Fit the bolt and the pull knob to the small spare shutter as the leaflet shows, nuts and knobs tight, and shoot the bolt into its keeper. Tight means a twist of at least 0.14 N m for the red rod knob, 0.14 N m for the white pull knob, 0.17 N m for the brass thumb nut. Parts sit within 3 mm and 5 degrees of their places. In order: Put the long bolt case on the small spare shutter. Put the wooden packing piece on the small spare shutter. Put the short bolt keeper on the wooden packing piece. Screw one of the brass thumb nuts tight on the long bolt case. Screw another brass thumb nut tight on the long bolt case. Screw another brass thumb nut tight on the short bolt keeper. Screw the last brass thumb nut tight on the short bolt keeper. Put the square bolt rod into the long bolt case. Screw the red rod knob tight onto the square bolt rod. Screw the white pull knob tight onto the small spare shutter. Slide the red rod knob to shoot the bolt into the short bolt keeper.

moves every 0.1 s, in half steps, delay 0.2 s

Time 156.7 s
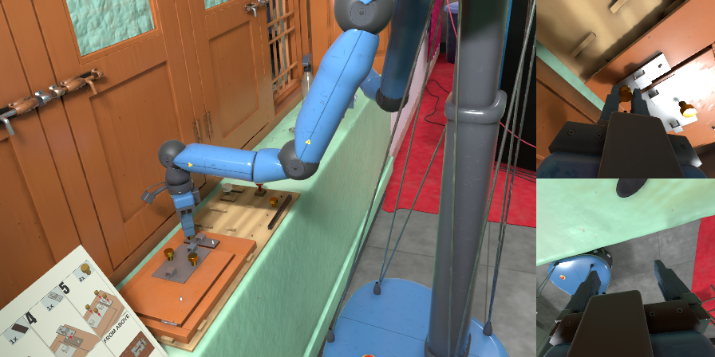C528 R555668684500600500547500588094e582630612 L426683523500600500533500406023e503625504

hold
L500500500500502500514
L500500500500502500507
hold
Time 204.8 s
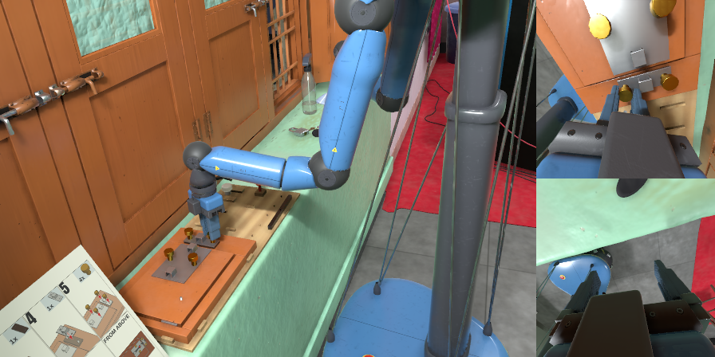C528 R555668684500600500547500588094e582630612 L442683517500600500456500590023e520631500

L497500501500618500500
L497500501500618500500
L497500501500618500500
L497500501500618500500
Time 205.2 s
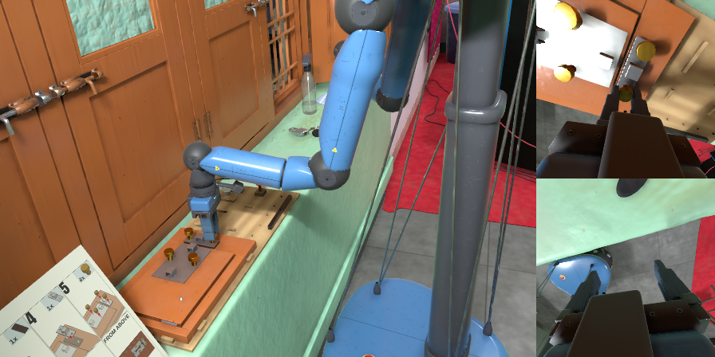C528 R555668684500600500547500588094e582630612 L442683516500600500542500591023e520631500

L497500501502618501500
L499500502502618501500
L499498502500618500500
L499498502500618500500
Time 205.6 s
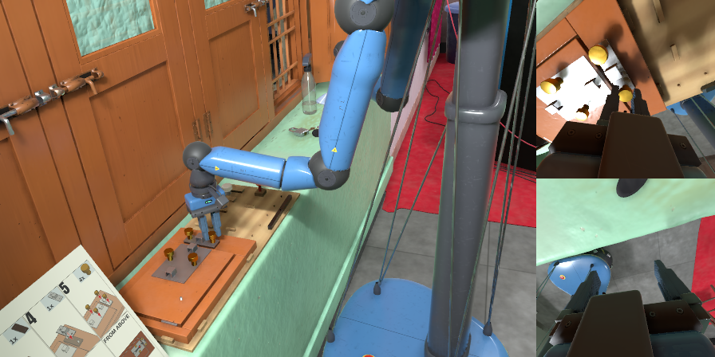C528 R555668684500600500547500588094e582630612 L442683516500600500597500523023e520631500

L499498502500618500500
L499498502500618500500
L499498502500608500500
L499498502500566500500
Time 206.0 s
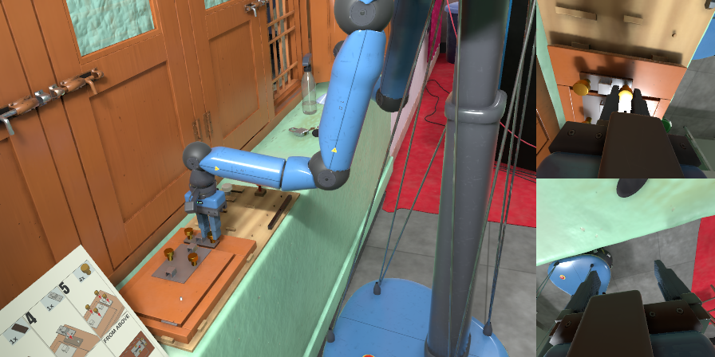C528 R555668684500600500547500588094e582630612 L442683516500600500579500438023e520631500

L499498502500524500500
hold
hold
L500498500500500500515
